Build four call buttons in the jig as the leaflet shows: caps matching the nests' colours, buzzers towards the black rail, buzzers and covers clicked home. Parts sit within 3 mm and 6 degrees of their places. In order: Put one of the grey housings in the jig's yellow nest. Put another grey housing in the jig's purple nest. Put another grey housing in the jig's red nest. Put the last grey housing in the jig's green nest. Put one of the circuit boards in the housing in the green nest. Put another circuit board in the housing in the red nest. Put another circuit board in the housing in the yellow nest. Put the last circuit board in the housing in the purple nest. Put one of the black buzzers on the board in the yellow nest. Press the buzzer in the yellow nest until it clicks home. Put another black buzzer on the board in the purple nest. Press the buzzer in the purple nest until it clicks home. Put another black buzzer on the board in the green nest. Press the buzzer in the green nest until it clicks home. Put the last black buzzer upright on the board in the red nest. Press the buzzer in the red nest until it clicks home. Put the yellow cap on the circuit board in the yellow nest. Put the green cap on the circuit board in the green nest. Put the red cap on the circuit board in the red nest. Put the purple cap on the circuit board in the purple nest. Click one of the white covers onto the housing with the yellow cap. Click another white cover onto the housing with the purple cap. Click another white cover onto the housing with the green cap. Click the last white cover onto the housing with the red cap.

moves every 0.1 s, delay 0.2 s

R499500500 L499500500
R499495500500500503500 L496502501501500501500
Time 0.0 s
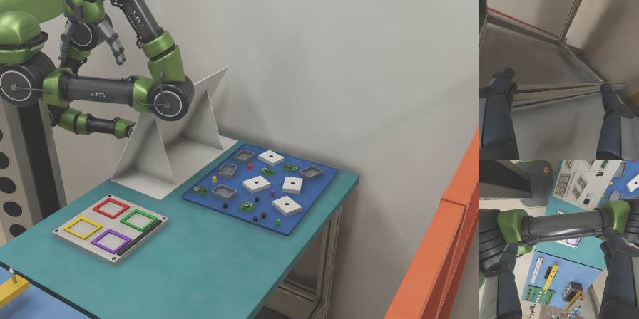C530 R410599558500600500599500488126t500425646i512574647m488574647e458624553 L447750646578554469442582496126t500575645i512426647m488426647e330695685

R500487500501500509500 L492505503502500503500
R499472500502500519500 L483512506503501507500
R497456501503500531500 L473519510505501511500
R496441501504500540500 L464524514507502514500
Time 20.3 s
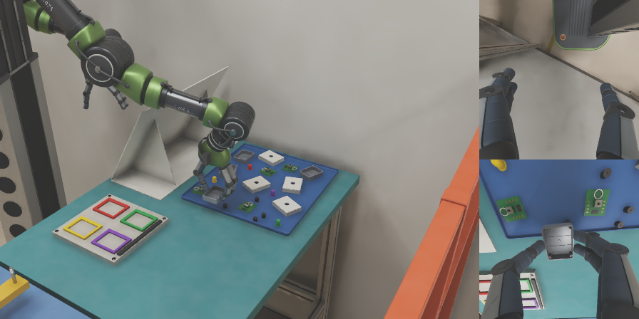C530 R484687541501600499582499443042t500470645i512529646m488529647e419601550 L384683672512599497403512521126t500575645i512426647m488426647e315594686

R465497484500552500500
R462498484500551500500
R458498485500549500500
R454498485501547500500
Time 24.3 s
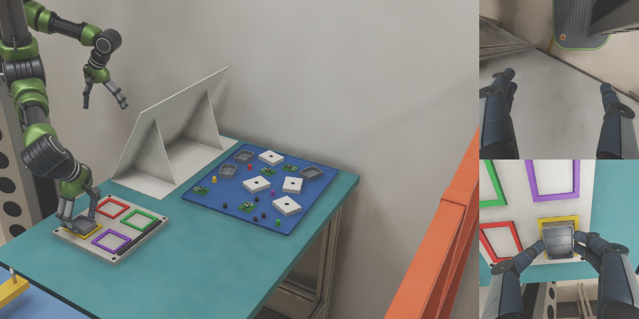C530 R401694517500600498447499415042t500470645i512529646m488529647e358618580 L384683672512599497403512521126t500575645i512426647m488426647e315594686

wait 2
Rt500505499i500495499m500495499
Rt500502500i500498500m500498500
Rt500499500i500501500m500501500
Rt500498500i500502500m500502500
Rt500497500i500503500m500503500
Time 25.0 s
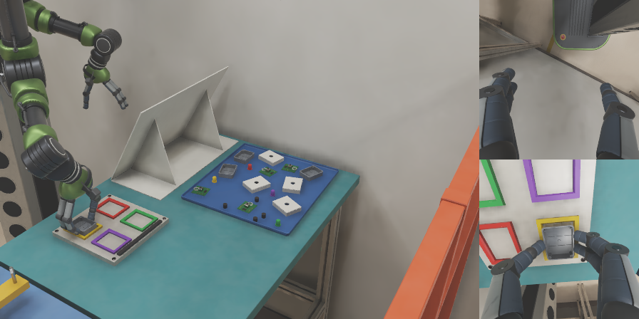C530 R401695517500600498446498416043t500470646i512530647m488530647e358618580 L384683672512599497403512521126t500575645i512426647m488426647e315594686

Rt500496500i500504500m500504500
Rt500489500i500511500m500513500
Ri500509500m500514500
Rm500510500
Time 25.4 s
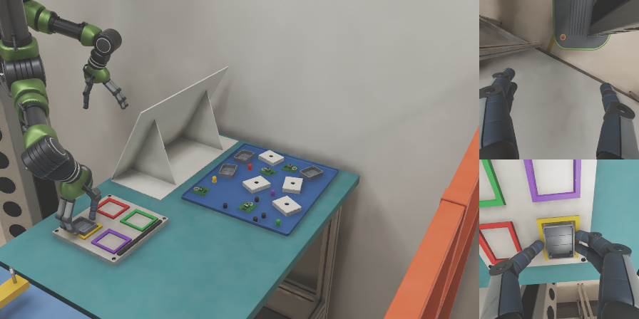C530 R401695517500600498447499415050t500466646i512533647m488533647e358618580 L384683672512599497403512521126t500575645i512426647m488426647e315594686

Rm500502500
R500499500
R500498500m500498500
R501495500
R501487500
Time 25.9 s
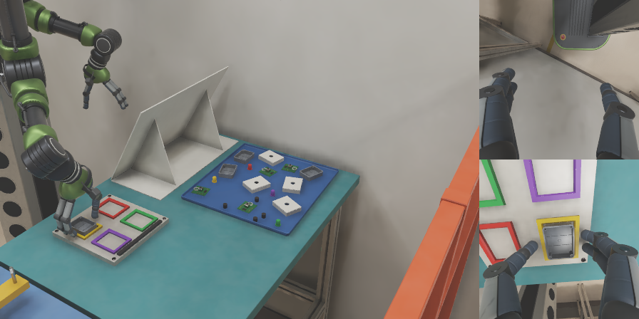C530 R401695517500600498447499415068t500458646i512541647m488543647e358618580 L384683672512599497403512521126t500575645i512426647m488426647e315594686

R505477501
R516464502
R530455505
R547452510
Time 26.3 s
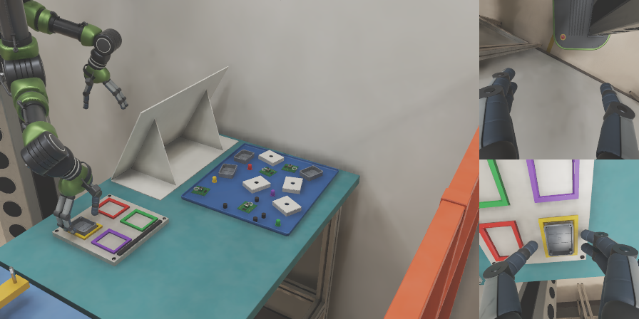C530 R401691517500600498447499415067t500458646i512541647m488542647e357618580 L384683672512599497403512521126t500575645i512426647m488426647e315594686

R560454515
R569460521
R573466527
R574472534
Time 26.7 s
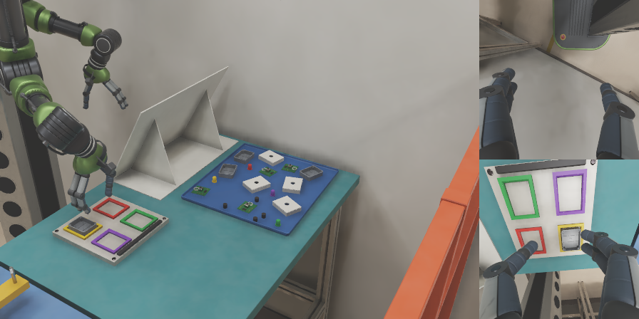C530 R414677520499600498447498415067t500458646i512541647m488542647e356618577 L383683672512599497403512521126t500575645i512426647m488426647e315594686

R573477539
R570481545
R567485551
R563489557
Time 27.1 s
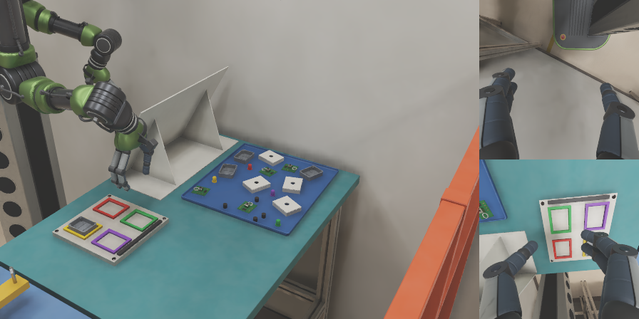C530 R438666529499600498447497415067t500458646i512541647m488542647e360620567 L384683672512599497403512521126t500575645i512426647m488426647e315594686

R560492562
R555496565
R552500568
R548504570501499499500
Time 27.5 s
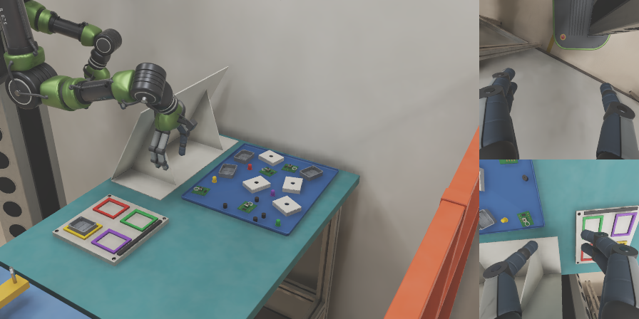C530 R459662546499600498447497415067t500458646i512541647m488542647e371620561 L384683672512599497403512521126t500575645i512426647m488426647e315594686

R546507572
R545512572
R544516572502500499500
R544522570
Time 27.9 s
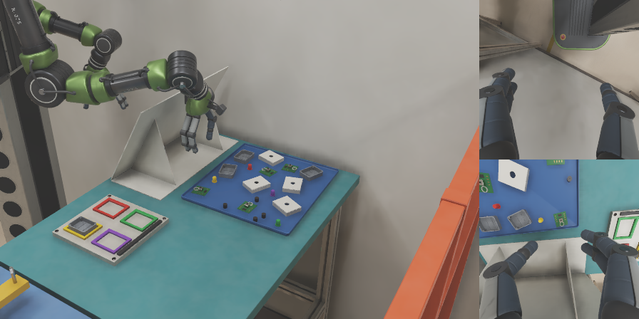C530 R478663572499600498447498415067t500458646i512541647m488542647e386617563 L384683672512599497403512521126t500575645i512426647m488426647e315594686

R543527567
R541533560501499499500
R538537552
R532540541
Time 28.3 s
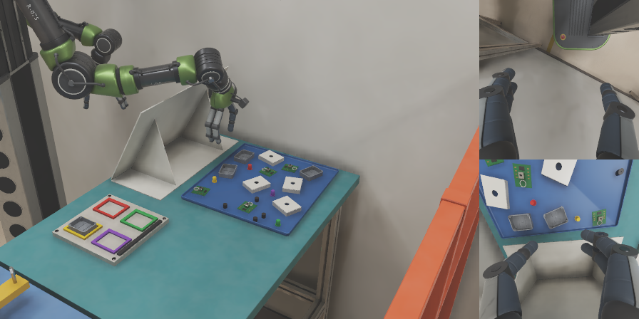C530 R491669592499600499447499415067t500457646i512541647m488542647e397614567 L384683672512599497403512521126t500575645i512426647m488426647e315594686

R525541531
R517539519
R510534511
R504527504
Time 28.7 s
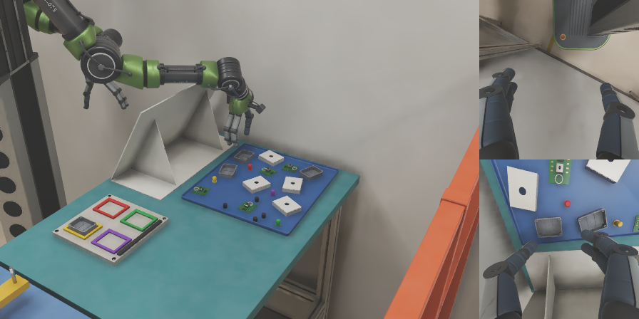C530 R503682608499600500448499415067t500457646i512541647m488542647e413606574 L384683672512599497403512521126t500575645i512426647m488426647e315594686

R501519501
R499511499
hold
hold
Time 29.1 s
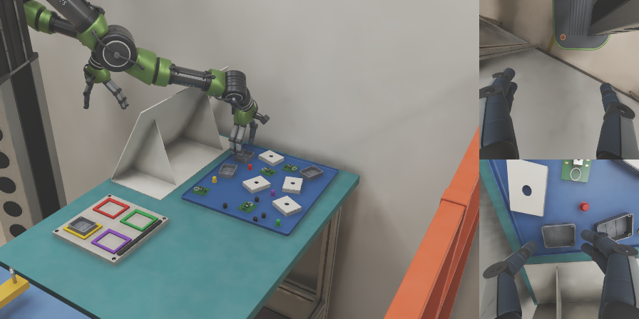C530 R506692611499600500448499415067t500457646i512541647m488542647e421600577 L384683672512599497403512521126t500575645i512426647m488426647e315594686

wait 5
R499499500
hold
hold
R498500500
R497503501500501499500
R497508501
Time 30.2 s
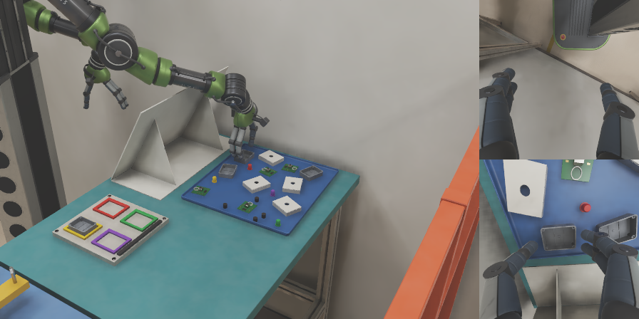C530 R506693611500600500448500415067t500457646i512541647m488542647e422599577 L384683672512599497403512521126t500575645i512426647m488426647e315594686

R498511501
R498511500
R499509500
hold
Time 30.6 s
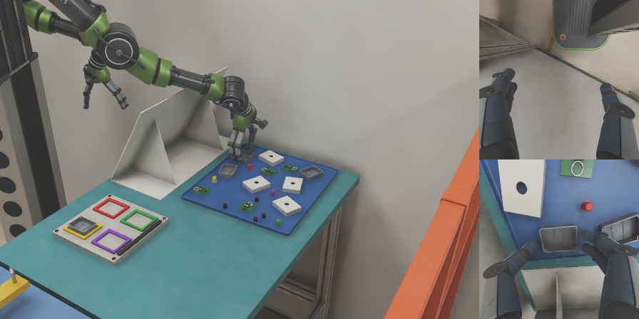C530 R506696611500600500447500415067t500457646i512541647m488542647e422599578 L384683672512599497403512521126t500575645i512426647m488426647e315594686

hold
hold
hold
Rt500504500i500496500m500496500
Rt500505500i500495500m500495500
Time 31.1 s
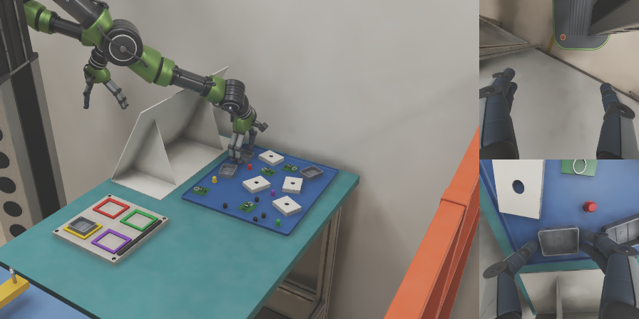C530 R506698611500600500447500415067t500457646i512541647m488542647e425597578 L384683672512599497403512521126t500575645i512426647m488426647e315594686

Rt500505500i500495500m500495500
Rt500501500i500499500m500499500
Rt500504499i500497499m500497499
Rt500507499i500494499m500495499
Rt500509498i500493499m500493499
hold
Rt500509499i500492499m500493499
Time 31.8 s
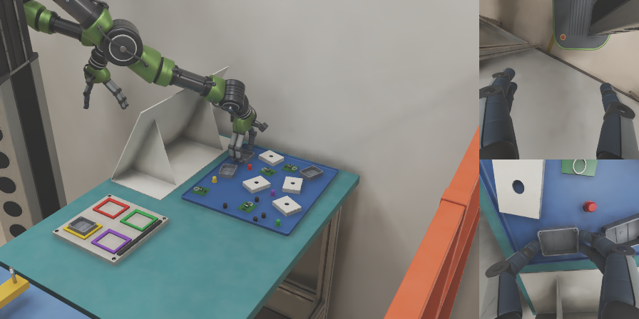C530 R506698611500600500447500415057t500463645i512537646m488537646e425597578 L384683672512599497403512521126t500575645i512426647m488426647e315594686

R499498500
R499494500
R499486499
R498477497
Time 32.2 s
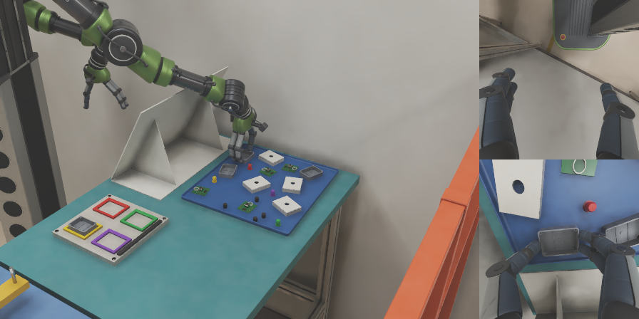C530 R506697611500600500447500415056t500464645i512536646m488537646e425597578 L384683672512599497403512521126t500575645i512426647m488426647e315594686

R493464491500502500500
R487454483500505500500
R478448470500509500500
R471449459500514500500
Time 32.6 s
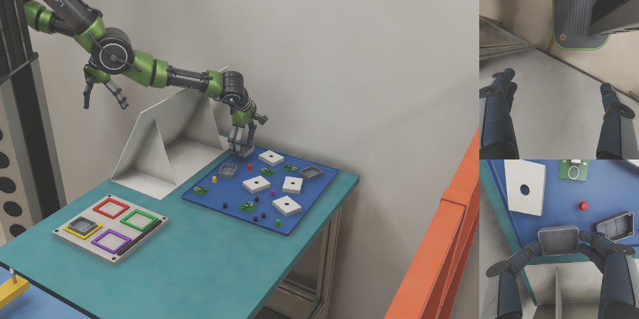C530 R505689610500600500447500415056t500464645i512536646m488537646e418602576 L384683672512599497403512521126t500575645i512426647m488426647e315594686

R465454450500518501500
R462461445500520501500
R461468442500522501500
R460474440500523501500
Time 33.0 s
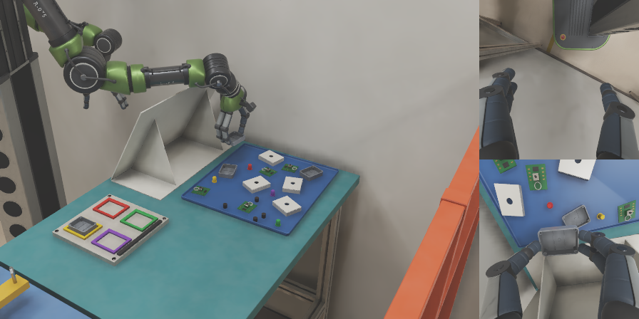C530 R496673597501600500434501425056t500464645i512536646m488537646e401612570 L384683672512599497403512521126t500575645i512426647m488426647e315594686

R460479439500525501500
R460484438499525501500
R459488438499526501500
R459491438499526500500
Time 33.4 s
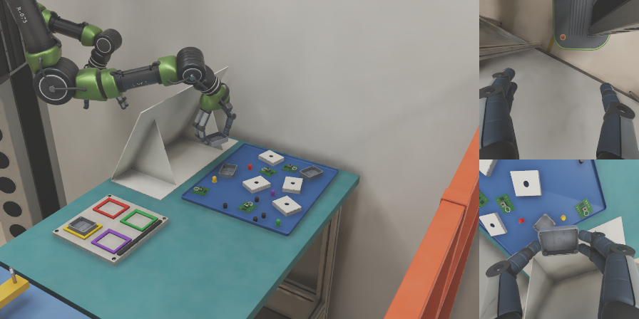C530 R483665578500600501417501445056t500464645i512536646m488537646e384618564 L384683672512599497403512521126t500575645i512426647m488426647e315594686

R459494439500527500500
R458498439500527500500
R458501440499527501500
R457504440499527501500
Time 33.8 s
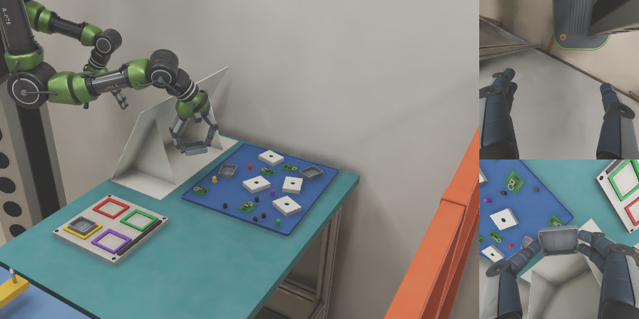C530 R467661555501600501403501475056t500464645i512536646m488537646e366620563 L384683672512599497403512521126t500575645i512426647m488426647e315594686

R456508441499526501500
R455511442499526500500
R453515443499526500500
R452518445499525501500
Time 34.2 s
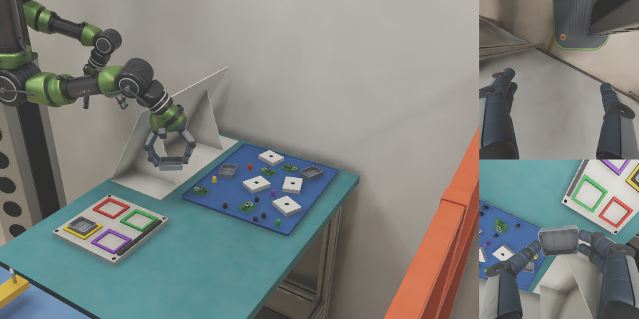C530 R453663536501600501400500505056t500464645i512536646m488537646e355619567 L384683672512599497403512521126t500575645i512426647m488426647e315594686

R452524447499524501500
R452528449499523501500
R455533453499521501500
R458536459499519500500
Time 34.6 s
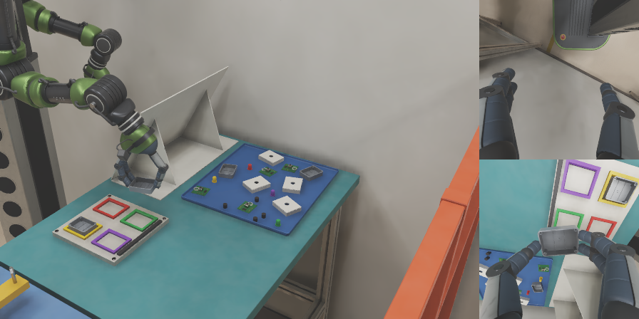C530 R439669521501600501404500529056t500464645i512536646m488537646e351618572 L384683672512599497403512521126t500575645i512426647m488426647e315594686

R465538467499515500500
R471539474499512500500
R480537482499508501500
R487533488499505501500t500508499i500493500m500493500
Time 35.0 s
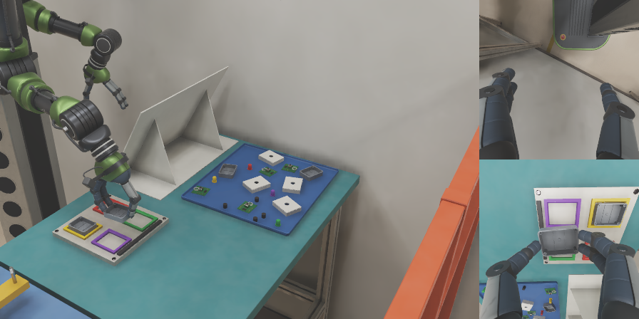C530 R426680508501600501412500548056t500464645i512536646m488537646e351618578 L384683672512599497403512521126t500575645i512426647m488426647e315594686

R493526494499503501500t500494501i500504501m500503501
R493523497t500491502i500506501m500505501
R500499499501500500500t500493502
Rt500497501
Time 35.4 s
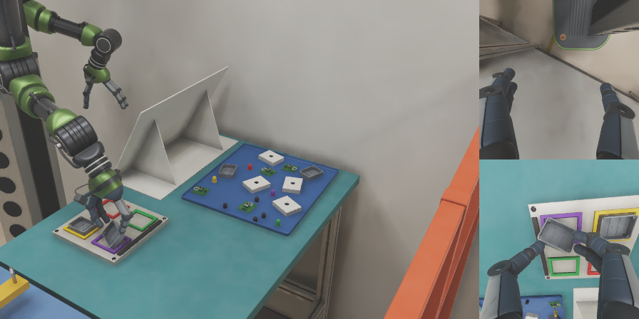C530 R422689505501600499415501553047t500467644i512531646m488531646e352618578 L384683673512599497403512521126t500575645i512426647m488426647e315594686

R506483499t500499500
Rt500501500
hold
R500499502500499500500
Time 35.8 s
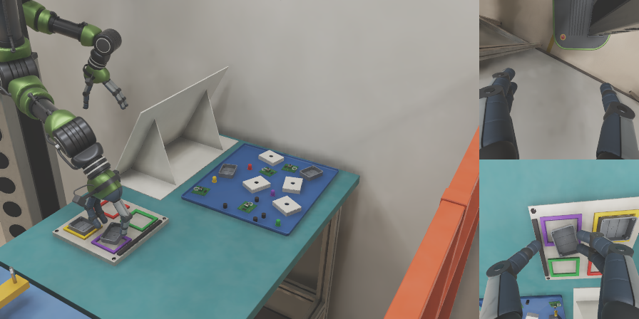C530 R423687503502600500415502553055t500463646i512535647m488535646e352618578 L383683672512599497403512521126t500575645i512426647m488426647e315594686

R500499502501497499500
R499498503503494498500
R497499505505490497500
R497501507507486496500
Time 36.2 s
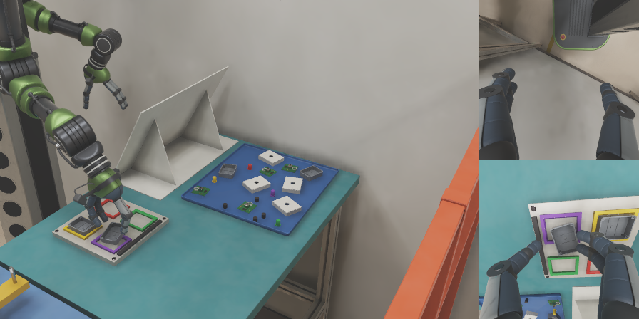C530 R423686504503600501414502551054t500463646i512535647m488535646e352618579 L384683672512599497403512521126t500575645i512426647m488426647e315594686

R497503507507486496500
R498505506507487496500
R499506504
R499506503503495499500
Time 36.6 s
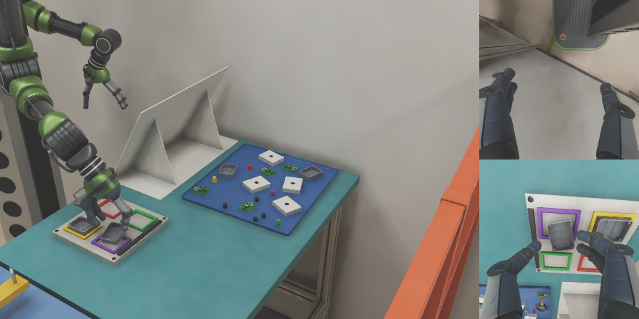C530 R422687507506599508408502539054t500463646i512535647m488535646e354618579 L384683672512599497403512521126t500575645i512426647m488426647e315594686

R499504501
hold
hold
hold
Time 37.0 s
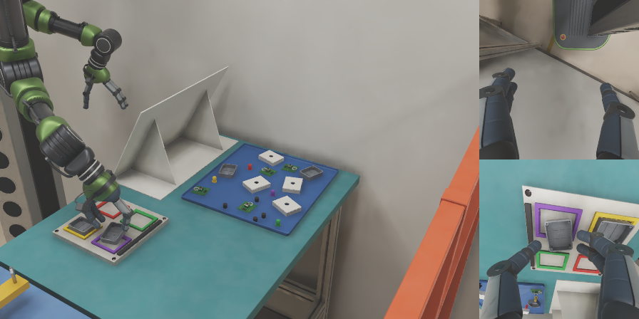C530 R422689507507599512406503533054t500463646i512535647m488535646e356618578 L384683672512599497403512521126t500575645i512426647m488426647e315594686

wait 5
R501500501
hold
hold
hold
R500502501
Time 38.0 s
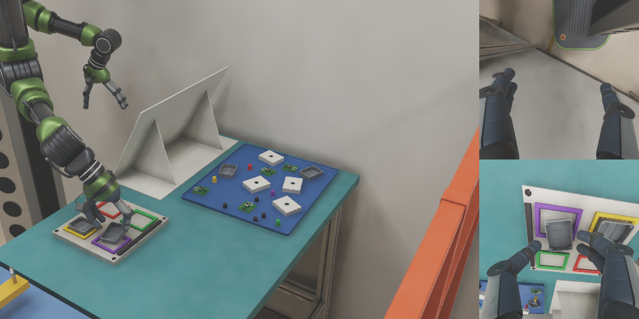C530 R422689508507599512406503533054t500463646i512535647m488535646e356618578 L384683672512599497403512521126t500575645i512426647m488426647e315594686

R501508502500500499500
R501514504
R501515504
R501512502500500499500
R501507501
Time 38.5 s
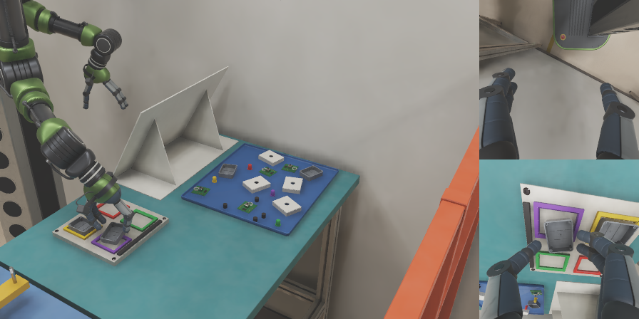C530 R422691508508599512406503533054t500463646i512535647m488535646e356618578 L384683672512599497403512521126t500575645i512426647m488426647e315594686

hold
hold
hold
Rt500505500i500496500m500496500
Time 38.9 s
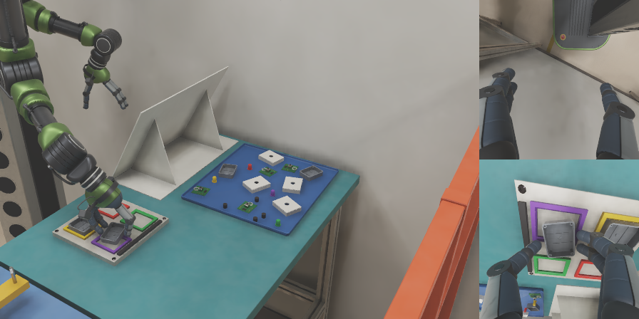C530 R423694509508599512406504533054t500463646i512535647m488535646e356618577 L384683672512599497403512521126t500575645i512426647m488426647e315594686

Ri500495500m500495500
Rt500505500m500495500
Rt500506500i500495500m500495500
Rt500502500i500499500m500499500
Rt500505499i500497500m500497500
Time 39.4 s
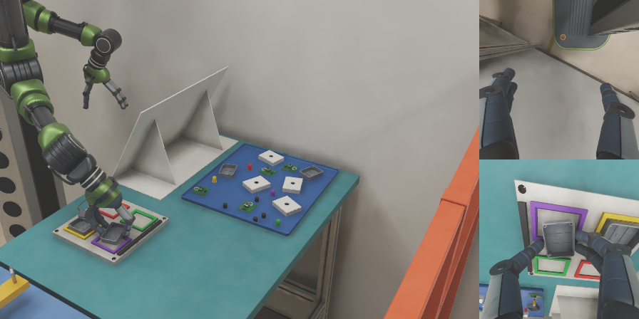C530 R423694509508599512406504533046t500468646i512531647m488531647e356618577 L384683672512599497403512521126t500575645i512426647m488426647e315594686

Rt500508498i500494499m500494499
Rt500509497i500493498m500493498
hold
Rt500509498i500492498m500492498
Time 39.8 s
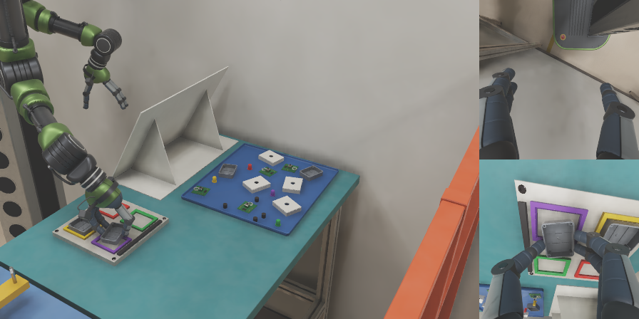C530 R423694509508599512406504533042t500470645i512530647m488530647e356618577 L384683672512599497403512521126t500575645i512426647m488426647e315594686

Ri500492499
R500498500
R500496500500499500500
R500493500499495500500
R500491499499489501500
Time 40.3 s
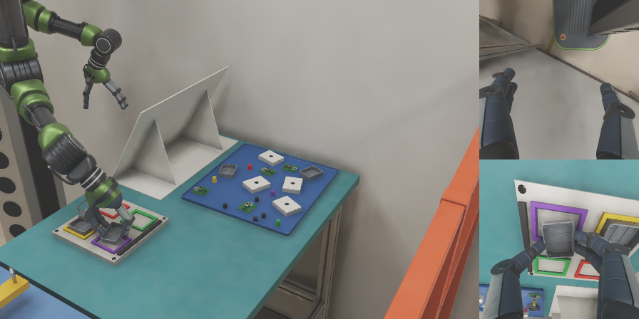C530 R423694509508599512406504533042t500471645i512530646m488529646e356618577 L384683672512599497403512521126t500575645i512426647m488426647e315594686

R500492497498476501500
R500494495496464502500
R500497494495453501500
R500499494495447501500
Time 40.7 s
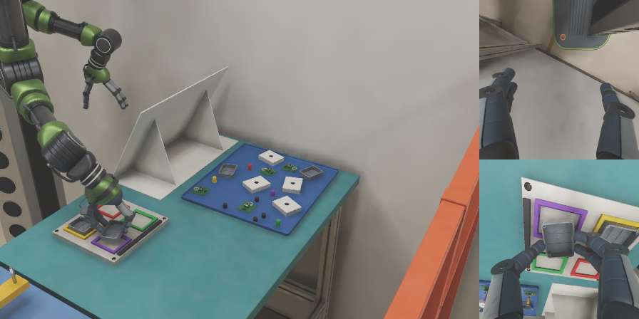C530 R422692508506599512403503522042t500471645i512529647m488529646e356619577 L384683672512599497403512521126t500575645i512426647m488426647e315594686

R500499494495447500500
R500500494495449499500
R500500495496455499500
R499501495497461499500
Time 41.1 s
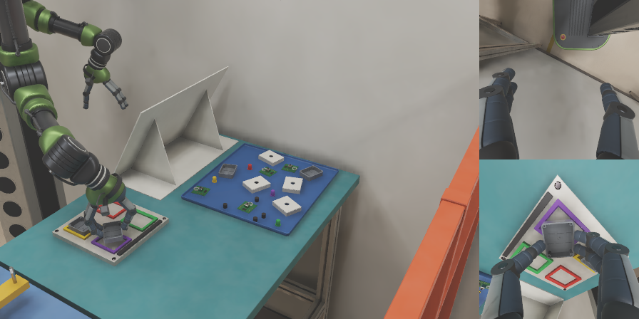C530 R422691506499600507406502467042t500471645i512529647m488529646e362620569 L384683672512599497403512521126t500575645i512426647m488426647e315594686

R499501496497468499500
R500501497498474498500
R499502499499481499500
R500502499499488499500
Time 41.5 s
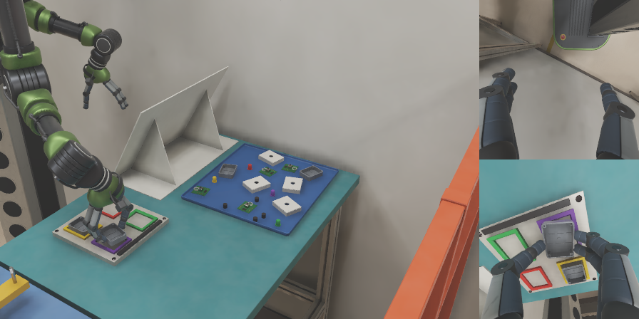C530 R422691504499600501431500427042t500471645i512529647m488529646e365620562 L384683672512599497403512521126t500575645i512426647m488426647e315594686

R500502500500493500500
R500501500
hold
hold
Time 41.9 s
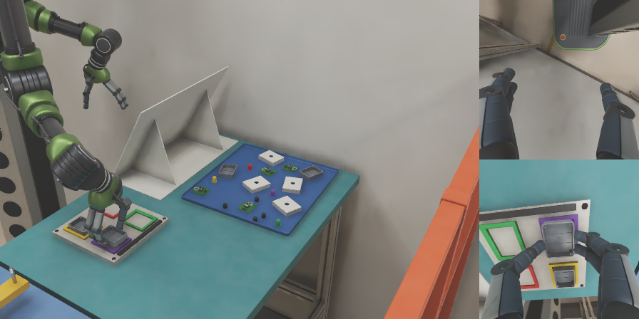C530 R422692504500600500445500416042t500471645i512529647m488529646e367620560 L384683672512599497403512521126t500575645i512426647m488426647e315594686

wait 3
R498501502498500500500
R496502504497499499500
R496504504
R497506503
